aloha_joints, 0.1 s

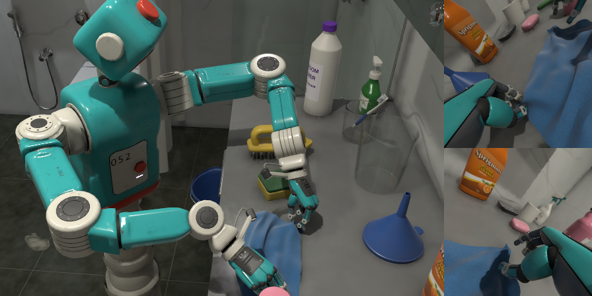R joints 88 17 -88 79 -150 53 -91, 500 30 46, 34 32 -88, 94 -6 34, 20, tips 10 10 82, 10 51 83, 4 29 49, -7 27 44, -14 26 39. L joints 116 66 -122 108 73 -38 63, 402 190 17, 1 -34 -94, -100 -9 2, 0, tips 8 -27 80, 12 -37 81, 4 -29 42, -6 -28 37, -14 -28 34. Torso joints 325. Camera 789 -336 654, -62 53 -58, 65 76 1
[2.017, 1.154, -2.129, 1.880, 1.279, -0.659, 1.095, 0.00, 0.008, -0.027, 0.080, 0.012, -0.037, 0.081, 0.004, -0.029, 0.042, -0.006, -0.028, 0.037, -0.014, -0.028, 0.034, 1.540, 0.289, -1.540, 1.377, -2.625, 0.924, -1.582, 0.32, 0.010, 0.010, 0.082, 0.010, 0.051, 0.083, 0.004, 0.029, 0.049, -0.007, 0.027, 0.044, -0.014, 0.026, 0.039, 0.325]

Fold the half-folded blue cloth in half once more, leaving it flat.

[2.023, 1.128, -2.131, 1.862, 1.309, -0.695, 1.071, 0.00, 0.011, -0.034, 0.077, 0.013, -0.029, 0.077, 0.004, -0.030, 0.042, -0.006, -0.028, 0.037, -0.014, -0.028, 0.034, 1.559, 0.280, -1.495, 1.572, -2.590, 1.200, -1.405, 0.30, 0.010, 0.011, 0.082, 0.010, 0.051, 0.083, 0.004, 0.029, 0.049, -0.007, 0.027, 0.043, -0.014, 0.026, 0.039, 0.325]
